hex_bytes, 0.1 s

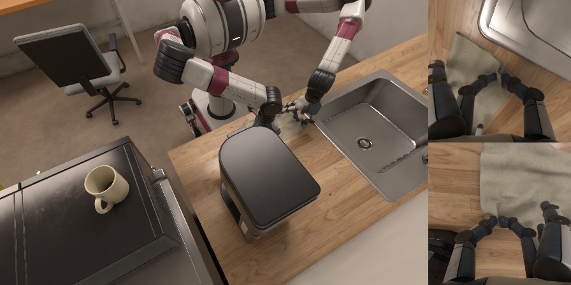R 153 768 467, 0 100 0, 79 -1 61, 0, tips 0 -12 145, 23 78 145, 0 5 146, -23 80 145. L 343 792 573, -1 100 1, 76 1 -65, 6, tips 0 13 145, 23 -95 135, 0 -12 146, -23 -95 135. Camera 1723, -4 86 51, 100 5 0

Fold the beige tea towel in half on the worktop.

800800800800800800FFF800800800800800800800800800800800800800800800800800800D8E80080D7FF800800800800800800800800800
